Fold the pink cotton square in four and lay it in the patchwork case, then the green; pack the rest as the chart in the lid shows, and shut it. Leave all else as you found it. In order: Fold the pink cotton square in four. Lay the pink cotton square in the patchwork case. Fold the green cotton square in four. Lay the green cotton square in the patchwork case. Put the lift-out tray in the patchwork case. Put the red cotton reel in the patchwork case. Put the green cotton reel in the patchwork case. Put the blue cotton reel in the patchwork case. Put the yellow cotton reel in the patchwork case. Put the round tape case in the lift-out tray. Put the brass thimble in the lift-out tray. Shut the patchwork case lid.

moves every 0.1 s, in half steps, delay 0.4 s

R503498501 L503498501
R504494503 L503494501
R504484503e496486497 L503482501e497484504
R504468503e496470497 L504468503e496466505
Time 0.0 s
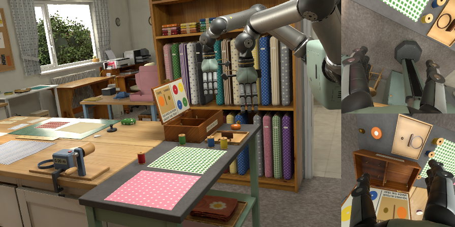C514 R537578660500600501485501401126t500425645i523574647m500574647r477574647e605497696 L563581579500600501514499599126t500576645i523426647m500426647r477426647e606497517

R503454501e498460497 L504456503e496458505
R504446503e499458494 L503446501e500456504
R503450501e499460494 L503448501e497456504
R503456501e497462495 L504456503e496458505
R503460501e496464497 L501460502e495460503
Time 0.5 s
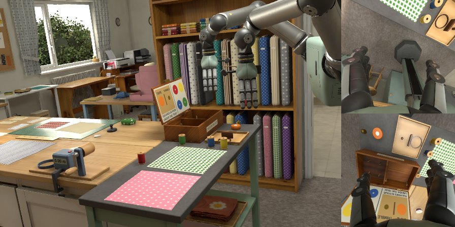C514 R537572660500600501485501401126t500425645i523574647m500574647r477574647e605491696 L563575579500600501514499599126t500576645i523426647m500426647r477426647e606491517

R503460501e496462497 L501460502e495460503
R504458503e496460497 L504458503e497458502
R504454503e498460497 L504454503e497456504
R504460503e496462497 L504458500e495460503
R503472501e494468501 L503472501e492466502
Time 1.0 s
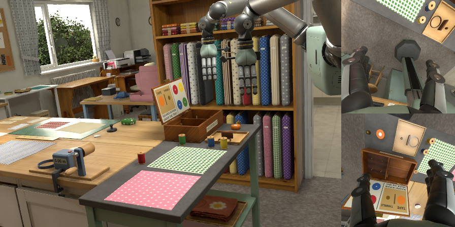C514 R537559660500600501485501401126t500425645i523574647m500574647r477574647e605479696 L563562578500600501514499599126t500576645i523426647m500426647r477426647e607479518

hold
hold
L503498501
hold
hold
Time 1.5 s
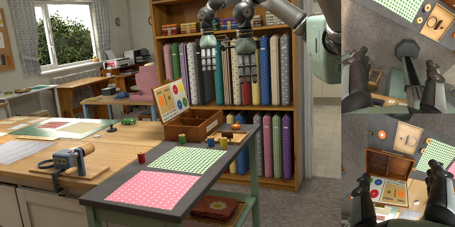C514 R537551660500600501485501401126t500425645i523574647m500574647r477574647e605470696 L563554579500600501514499599126t500576645i523426647m500426647r477426647e606470517

hold
B502504500
B505511500
B509518501
B512526501
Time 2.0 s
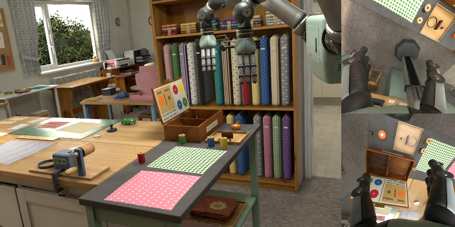C514 R537551660500600501485501401126t500425645i523574647m500574647r477574647e605470696 L563554578500600501514499599126t500576645i523426647m500426647r477426647e606470517

B516533501
B519539502
B522545502
B524550502
B526554502
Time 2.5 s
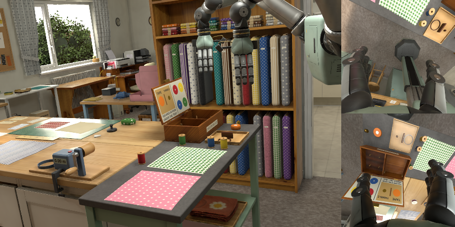C514 R530551650500600500485500401126t500425645i523574647m500574647r477574647e598470686 L557554569500600500514500599126t500576645i523426647m500426647r477426647e599470507

B527557502
B528559503
B530562503
B530562502
B530564502
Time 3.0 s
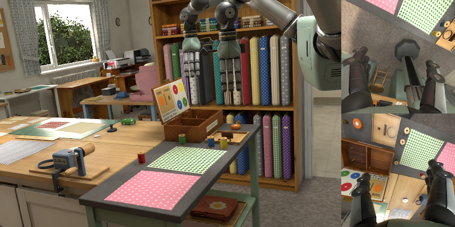C514 R512551623500600501486501401126t500425645i523574647m500574647r477574647e580470659 L539554541500600501513499599126t500576645i523426647m500426647r477426647e583470481

B529562503
B529559503
B528557502
B525553502
B523549502
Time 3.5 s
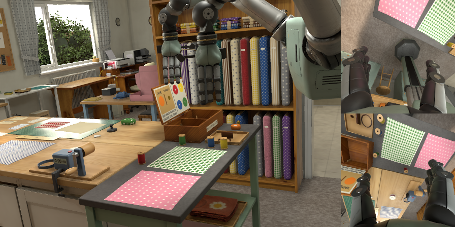C514 R491551589500600501487501401126t500425645i523574647m500574647r477574647e558470627 L519554508500600501512499599126t500576645i523426647m500426647r477426647e564470448

B521544502
B518536501
B515530501
B511524501
B508517501
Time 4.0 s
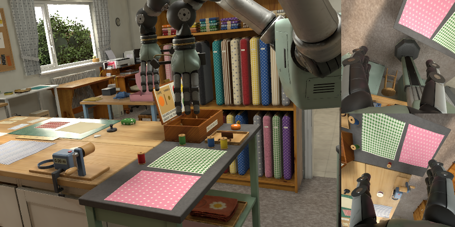C514 R473551561500600501488501401126t500425645i523574647m500574647r477574647e541470600 L502554480500600501512499599126t500576645i523426647m500426647r477426647e547470421

B504509501
hold
hold
hold
hold
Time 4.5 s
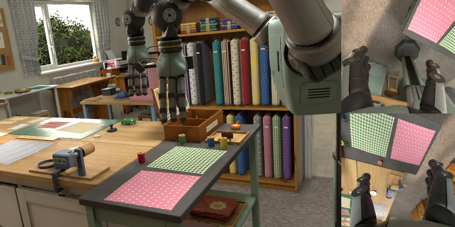C514 R466551550500600501488501401126t500425645i523574647m500574647r477574647e534470589 L496554469500600501511499599126t500576645i523426647m500426647r477426647e541470410

hold
hold
hold
hold
hold
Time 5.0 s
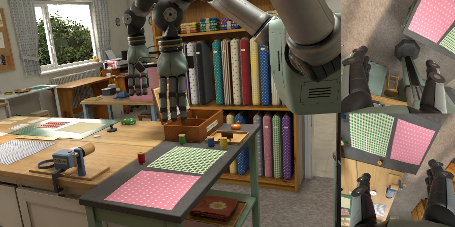C514 R467551550500600501488501401126t500425645i523574647m500574647r477574647e534470588 L496554469500600501511499599126t500576645i523426647m500426647r477426647e541470410

hold
R505506502500496500500t500503500i500497500m500497500r500497500 L498506505500496500500t500497500i500503500m500503500r500503500
R506516499500490500500t500506500i500494500m500494500r500494500 L492514511500490500500t500493500i500507500m500507500r500507500
R507524501500486500500t500509500i500491500m500491500r500491500 L487522518500486500500t500491500i500509500m500509500r500509500
R508528502498482501500t500510500i500490500m500490500r500490500 L486526524500482500500t500490500i500510500m500510500r500510500
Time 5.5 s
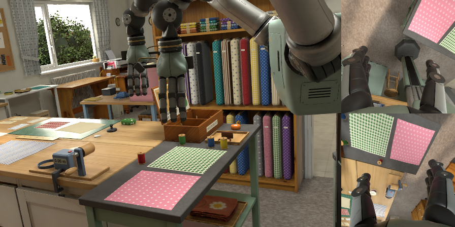C514 R467551550500600501488501401126t500425645i523574647m500574647r477574647e534470588 L496554469500600501511499599126t500576645i523426647m500426647r477426647e541470410

R510536501498478501500t500509500i500490500m500490500r500490500 L482532529500478500500t500490500i500510500m500510500r500510500
R513540502500474500500t500508499i500490499m500490499r500490499 L479538532498474501500t500492500i500510500m500510500r500510500
R513544499500472500500t500506499i500489499m500489499r500489499 L476544534498472501500t500494500i500511500m500511500r500511500
R515548498497470499500t500506500i500489500m500489500r500489500 L474544535500472500500t500494500i500511500m500511500r500511500
R516550500497470499500t500507500i500489500m500489500r500489500 L474544535500470500500t500493500i500511500m500511500r500511500
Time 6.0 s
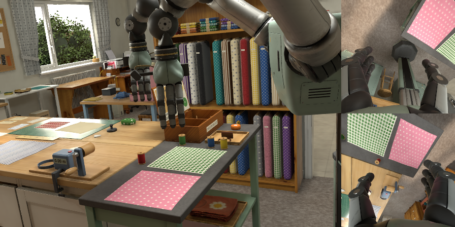C514 R468558550500600501503501400106t500437646i523560647m500560647r477560647e532472591 L492561474500600501496499600106t500563645i523439647m500439647r477439647e534472414

R514550501500470500500t500508499i500489500m500489500r500489500 L474546535501470502500t500492499i500511500m500511500r500511500
R514550501500468500500t500509500i500495500m500495500r500495500e489514501 L474546535501470502500t500492499i500505500m500505500r500505500e460522543
R513548499498468501500t500510500i500495500m500495500r500495500e491514500 L473546533498470501500t500491500i500505500m500505500r500505500
R515548498498470501500t500510500i500496500m500496500r500496500 L473544533498470501500t500490500i500504500m500504500r500504500
R513550499500470500500t500501500i500499500m500499500r500499500e483528507 L474546535501470502500t500499500i500501500m500501500r500501500
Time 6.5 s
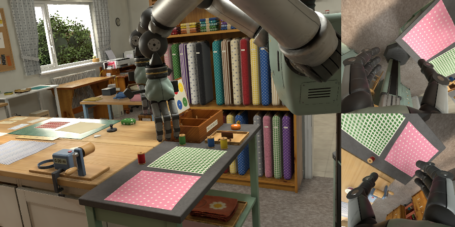C514 R471572550500600500531500405080t500446645i523544646m500544646r477544646e530477595 L484573483501600500469500595080t500554646i523456647m500456647r477456647e522478424

R513548499500470500500t500507500i500495500m500495500r500495500e478536510 L474544535501470502500t500493499i500505499m500505499r500505499
R513548499498470501500t500501500i500499500m500499500r500499500 L473546533500470500500t500500499i500501500m500501500r500501500
R513548499498470501500t500504500e482534508 L474546535500472500500t500496500i500501500m500501500r500501500
R513548499500470500500t500506499i500498500m500498500r500498500e481540506 L474544535498472501500t500495500i500502500m500502500r500502500
R513550499500470500500t500516498i500492499m500492499r500492499 L474544535499470503500t500485498i500508499m500508499r500508499
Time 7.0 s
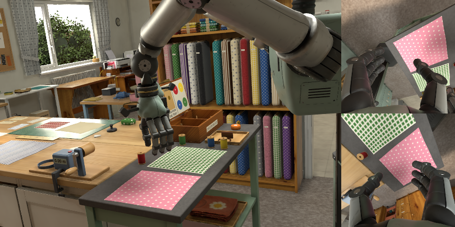C514 R474586549501600500558500418066t500455645i523539646m500539646r477539646e526483597 L475587493501600499443501582067t500545645i523461647m500461647r477461647e512485435

R515550498497470499500t500502500i500501500m500501500r500501500 L474546535501470502500t500498500i500499500m500499500r500499500
R513548499498468501500e485532502 L473546533500470500500i500497500m500497500r500497500
R513548499500470500500e481542504 L475546532500470500500
R511550499500476500500i500502500m500502500r500502500e482542501 L479550528501472502500
R508552498500480500500e484544500 L483554523499476503500
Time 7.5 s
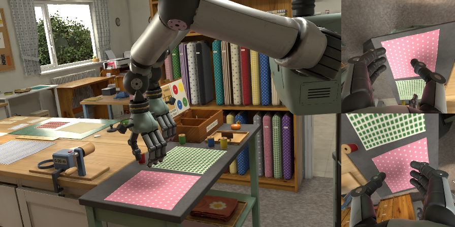C514 R477600549501600499579498438050t500466644i523534646m500534646r477534646e522491599 L467600502501600499422502563052t500535644i523466646m500466646r477466646e504496447

R506550499500488500500e485548502 L490552515498486501500
R506544499e488542502 L496546509
R504536500 L499538503
R502530499 L502530499
R503522498 L503522498
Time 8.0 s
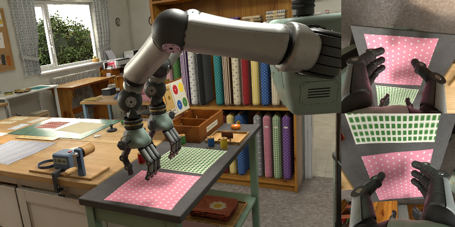C514 R479614549502600499590498457059t500461645i523538646m500538646r477538646e518502600 L461614509502600499410502543060t500540645i523462646m500462646r477462646e500508457

R502512499 L502514499
R503506501
L503500501
hold
hold
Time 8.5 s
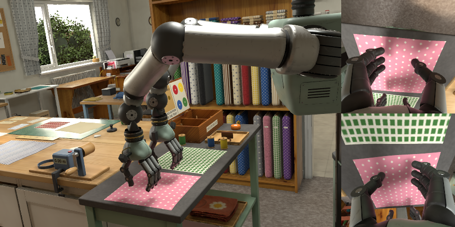C514 R479622549502600499590498457059t500461645i523538646m500538646r477538646e517508599 L460622510502600499410502543060t500540645i523462646m500462646r477462646e499513459

hold
hold
R502496499 L503498498
R503496498 L503496498
L503496498
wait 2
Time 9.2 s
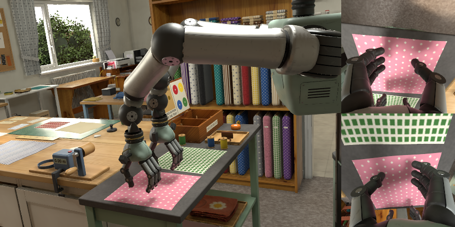C514 R479622549502600499590498457059t500461645i523538646m500538646r477538646e517508599 L460622510502600499410502543060t500540645i523462646m500462646r477462646e499513459

hold
R500504500 L502506499
R498516501 L501518497
R496528500 L499530494
R494532501 L499536494503500501500
R496532500 L502536495
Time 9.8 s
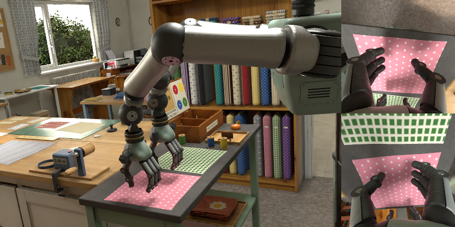C514 R479623549502600499590498457059t500461645i523538646m500538646r477538646e516508599 L460623509502600499410502543060t500540645i523462646m500462646r477462646e499513458

R500528500 L503532496
R504522500 L504524500
R503514501 L506520499
R502512499 L503514498
R500510500 L503510498t500501501
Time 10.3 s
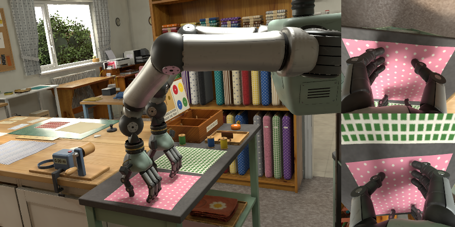C514 R478631549502600499590498457059t500461645i523538646m500538646r477538646e515514597 L459631508501600500410501543059t500538644i523462646m500462646r477462646e498519458

R502508499499500498500 Li500499501m500499501r500499501
R503508501
R503508501500500500500 L505508497
R503506501t500498501 Lt500502501
Ri500499501 L503506498
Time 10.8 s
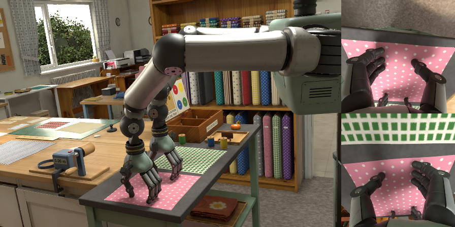C514 R478632549500600500590500456059t500461644i523538646m500538646r477538646e515515597 L460631508500600500410500543059t500539644i523462646m500462646r477462646e498519459

L503506498500500500500
Rt500503500i500496500m500496500r500497500 Lt500497500i500503500m500503500r500504500
R503506501t500505500i500495500m500495500r500495500 Lt500495500i500505500m500505500r500505500
Lm500505500r500505500
Rt500505500i500495500m500495500r500495500 Lt500495500i500505500m500505500r500505500
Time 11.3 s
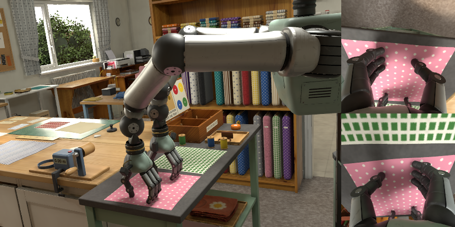C514 R478632549500600500590500456060t500461645i523538646m500538646r477538646e515515597 L460631508500600500410500543059t500539645i523462647m500462647r477462647e498519458

Rt500505500i500495500m500495500r500495500 Lt500495500i500505500m500505500r500505500
R504506500502500499500t500505500m500495500r500495500 Lt500495500i500505500m500505500r500505500
Rt500505500i500496500m500495500r500495500 Lt500495500i500505500m500505500r500505500
R503506501t500505500i500496500m500496500r500495500 Lt500495500i500505500m500505500r500505500
Rt500505500i500496500m500496500 Lt500495500i500505500m500505500r500505500
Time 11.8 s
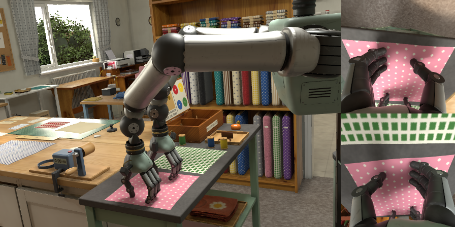C514 R478632549500600500590500456051t500464645i523533646m500532646r477532646e515515597 L460631508500600500410500543051t500536645i523467647m500468647r477468647e498519458

Rt500505500i500496500m500496500r500496500 Lt500495500i500505500m500505500r500505500
Rt500505500i500496500m500496500r500496500 Lt500495500i500505500m500505500r500505500
Rt500505500i500496500m500496500r500496500 Lt500495500i500505500m500505500r500505500
Rt500505500i500496500m500496500r500496500 Lt500495500i500505500m500505500r500505500
Rt500505500i500496500m500496500r500496500 L506506499500500500500t500495500i500505500m500505500r500505500
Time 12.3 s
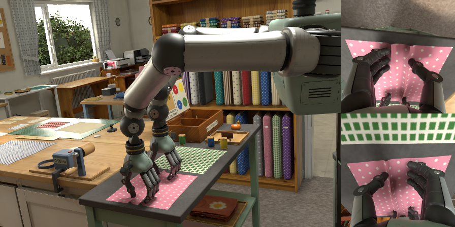C514 R478632549499600501590501456040t500469645i523528646m500527646r477527646e515515597 L459631508500600500410500543040t500532645i523474646m500475647r477475647e498519458

Rt500505500i500496500m500496500r500496500 Lt500495500i500505500m500505500r500505500
R504508500t500505500i500496500m500496500r500496500 Lt500495500i500504500m500505500r500505500
Rt500505500i500496500m500496500r500496500 Lt500495500i500504500m500504500r500505500
Ri500496500m500496500r500496500 L503508498t500495500i500504500m500504500r500505500
R504506500500500500500t500504500m500496500r500496500 Lt500495500i500504500m500504500r500505500
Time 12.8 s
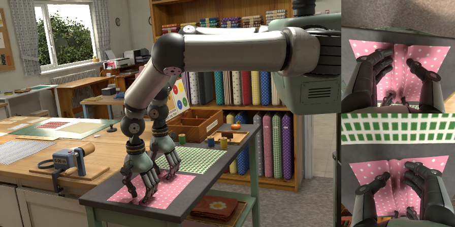C514 R478632549499600501590501456030t500473645i523522646m500521646r477521646e515515597 L460631508499600501410499543028t500527645i523481646m500482646r477482646e498519457

Rt500504501i500496501m500496501r500496501 Lt500495500i500504500m500504500r500505500
Rt500504501r500496501 L503506498500500500500t500495500i500504500m500504500r500504500
R503508501t500505500i500496500m500496500r500496500 Lt500495500i500504500m500504500r500504500
Rt500506500i500495500m500495500r500495500 Lt500495500i500504500m500504500r500504500
R505508502t500506500i500495500m500495500r500495500 L504508500t500495500i500504500m500504500r500504500
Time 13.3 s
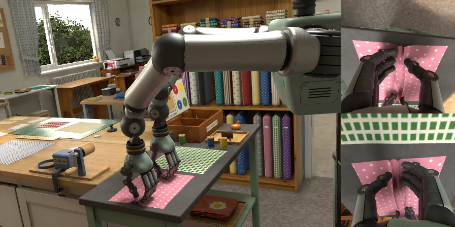C514 R478632549498600501590502456020t500478645i523517646m500515646r477515646e515515597 L460631508499600501410499543016t500521645i523487646m500488646r477489646e498519457

R505506502t500505500i500496500m500496500r500495500 L504508500t500496500i500504500m500504500r500504500
Rt500505500i500496500m500495500r500495500 Lt500496500i500504500m500504500r500504500
Rt500505500i500496500m500495500r500495500 Lt500496501i500504501m500504501r500504501
Rt500505500i500496500m500495500r500495500 L503506498t500499501i500504501m500504501r500504501
R503508501t500505500i500495500m500495500r500495500 L503508498500500500500t500501500i500504500m500499500r500503500
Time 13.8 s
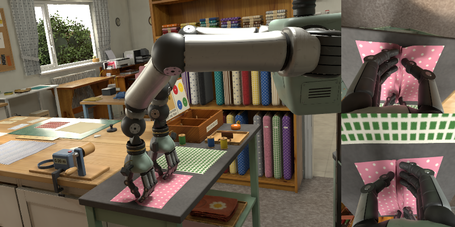C514 R478632549498600501590502456007t500484645i523510646m500509646r477509647e515515597 L460631508498600501410498543004t500515644i523493646m500494646r477495646e498519457

Rt500500499i500495500m500495500r500496500 L503508498t500494498i500502499m500503499r500503499
R504508500502500499500i500495500m500499500 Lt500487495i500505497m500507497r500506497
Rt500505498i500499499m500497498r500498499 L502506499t500482492i500507496m500510496r500508496
Rt500512496i500497498m500495498r500496498 Lt500482492i500507497r500508496
R502506503t500518493i500495497m500492497r500493497
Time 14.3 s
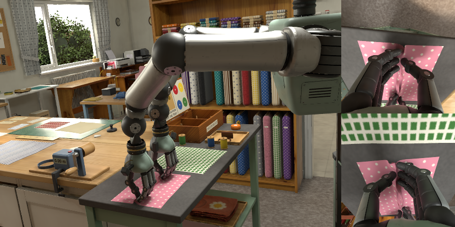C514 R478631549498600501590502456001t500487646i523504647m500505647r477502647e515515597 L460631508498600501410498543002t500515645i523498647m500495647r477499647e498519456

R504506503t500519492i500494497m500490496r500492496 L503508498i500502499
hold
Ri500497498r500494497 L503506498
hold
hold
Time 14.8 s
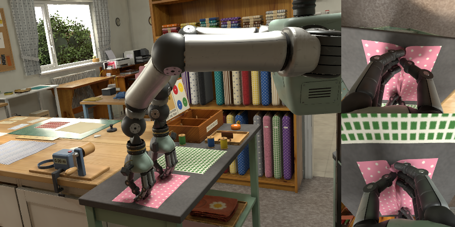C514 R478632548498600501590502457000t500488645i523499644m500506647r477499645e515515597 L460631508498600501410498543000t500512645i523505643m500494647r477502645e498519456

hold
R499486503 L499486503
R491466505 L492466507
R480448509 L482448512m500512495
R473442513 L475440516
R459438521 L461438524
R448440527501500502500 L449440528499500503500
R439440530 L441440530
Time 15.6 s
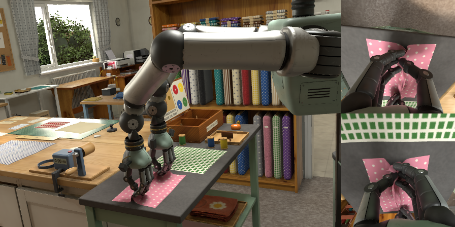C514 R475626549499600501590502456000t500490644i523498643m500507648r477497645e515511597 L457625510499600501410498543000t500510644i523505643m500493648r477503645e498515458

R443444529500500504500e500490491 L444444527499500503500m500514494
R465464519503500510500e501498502 L464464518503500510500
R490486508510500517500 L490488506508500518500
R525520488515502526500 L523522485512500525500e490508409
R551546472515502531500 L550546470515500531500e492526379
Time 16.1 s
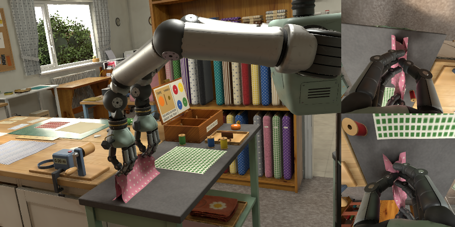C514 R461609556497600502590503456000t500491644i523498643m500508648r477496644e517504597 L443609517497600501410497543000t500510644i523505643m500493648r477504644e500510471

R560560469516500532500 L559560467519500533500e499532384
R558562472519500533500 L558560472519500533500e505534403
R555558476515500531500 L557558475518500531500
R550550479513500527500 L554550477516498528500
R544540480510500522500 L548538480512498521500t500486493
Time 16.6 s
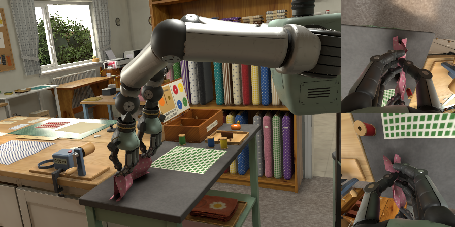C514 R466616553474596513586529458000t500491644i523498643m500508648r477496644e517505597 L449615514473596512414471542000t500509644i523505643m500493648r477504644e500512448

R537528484509500516500 L539526483509500516500
R525514491505500509500 L524516489505500509500i500501500
L511506496502500503500
hold
hold
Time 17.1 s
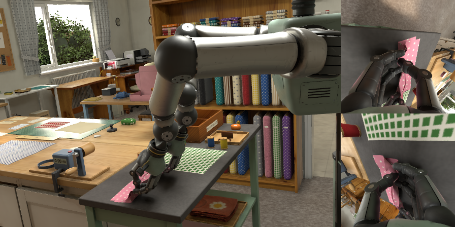C514 R478628548453585523576553463000t500491644i523498643m500508648r477496644e512514583 L460627509452585522423447537000t500508643i523505643m500492648r477505644e502521432

Lr500502499
Lm500514494
hold
Rm500486494
Rt500514493m500487495 Lt500493497m500514494r500499500
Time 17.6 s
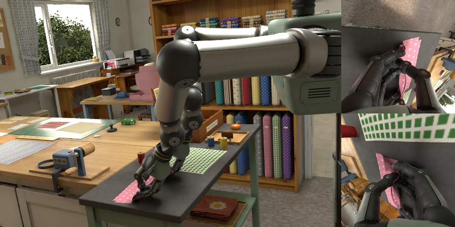C514 R479629547452584524576554463000t500491644i523498643m500508648r477494643e512515581 L462628508451584523424446537000t500503641i523506643m500493648r477508643e502522431

R503500501t500508495i500504501m500492496r500506501 Lt500499500i500494502m500508496r500493502
Rt500498499i500512503m500501498r500515503 Lt500508503i500485504m500499498r500483504
Rt500493501i500515504m500505499r500519504 Lt500512504i500481504m500494498r500481504
Rt500492501i500514502m500506499 Lt500511503r500484502
Ri500507501r500508501 Lt500508502r500491501
Rt500497501m500502500 Li500496500
hold
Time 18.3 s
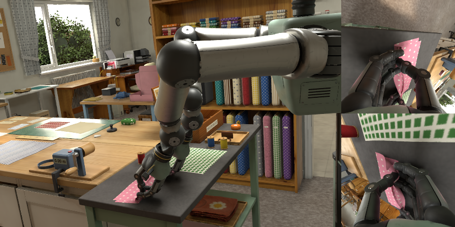C514 R479629547452584524576554463000t500491643i523505645m500509647r477503645e512515581 L462628508451584523424446537000t500506642i523497645m500491648r477498645e502522431

L503500501
hold
L504498500
R504498500
R508498498499500498500t500498500i500502500m500502500r500503500 L506498499499500498500t500502500i500498500m500497500r500497500
